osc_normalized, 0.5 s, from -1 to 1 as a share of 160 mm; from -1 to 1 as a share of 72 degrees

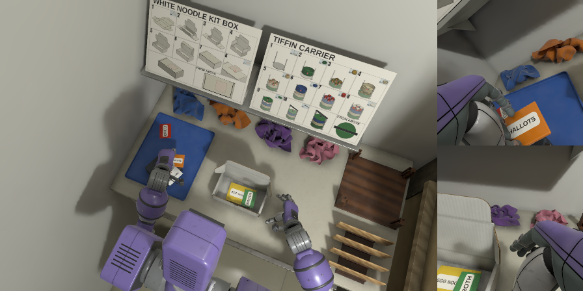R 457 -157 961, 2 50 -86, 100 -3 0, 96, tips 15 -10 124, 21 103 125, 4 104 125, -12 104 122. L 470 310 926, 18 7 -98, -90 -39 -20, 21, tips 14 -29 123, 22 -80 126, 4 -50 123, -12 -62 122. Base. Camera 87 -100 2332, 35 17 -92, 43 -90 -1

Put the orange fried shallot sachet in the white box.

[0.000, 0.000, 0.000, 0.000, 0.000, 0.000, -1.00, 0.000, 0.000, 0.000, 0.000, 0.000, 0.000, 0.000, 0.000, 0.000, 0.000, 0.000, 0.000, -0.071, -0.513, -0.005, 0.074, 0.039, -0.467, 0.87, 0.000, 0.000, 0.000, 0.000, 0.000, 0.000, 0.000, 0.000, 0.000, 0.000, 0.000, 0.000, 0.000, 0.000, 0.000]
